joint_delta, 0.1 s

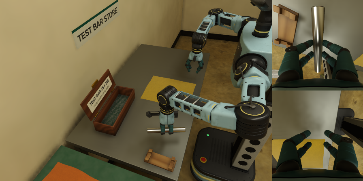R joints 85 48 -93 132 -98 87 85, 333 -120 81, 0 0 -100, -100 0 0, 34, tips 19 -25 131, 19 25 131, -19 25 131, -19 -26 131. L joints 31 98 -42 118 -89 78 -45, 364 421 84, 0 0 -100, 37 -93 -1, 18, tips 19 18 130, 19 -17 130, -19 -16 130, -19 18 130. Torso joints 655. Base. Camera 222 992 849, 33 -68 -66, -92 -39 -7

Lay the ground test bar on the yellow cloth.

R500501500501499499500500t500501500i500500500m500500500r500500500 L518351539563417618804485t500476488i500536477m500536478r500463478 B500500500
